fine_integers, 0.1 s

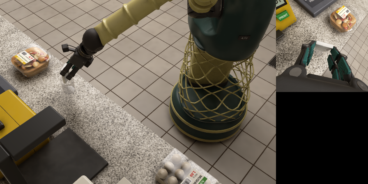R 467 -846 938, -17 -54 -82, -95 30 0, 49. Camera 1379 -599 1821, -66 3 -75, 4 100 1
46719,-84563,93766,15454,-21048,4819,4894

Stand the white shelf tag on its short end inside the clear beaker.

46753,-84626,93352,15459,-21042,4825,1956
